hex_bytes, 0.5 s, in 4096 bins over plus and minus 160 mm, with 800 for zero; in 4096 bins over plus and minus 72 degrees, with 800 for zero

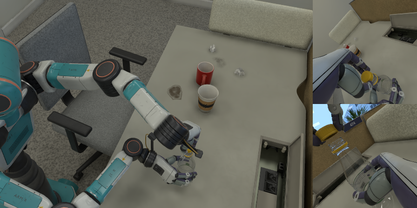R 136 1007 571, 89 35 29, 30 0 -95, 49, tips 16 11 123, 21 74 123, 5 77 122, -12 77 120, -28 76 107. L 119 872 574, 0 100 0, -55 0 -84, 23, tips 14 -27 122, 24 -65 123, 6 -66 123, -8 -29 64, -17 -31 56. Camera 1106, 1 75 66, 100 -1 0

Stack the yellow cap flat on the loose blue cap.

800800800800800800A188008008008008008008008008008008008008008008007B87D375D8007FF847E90800800800800800800800800800800800800800800800
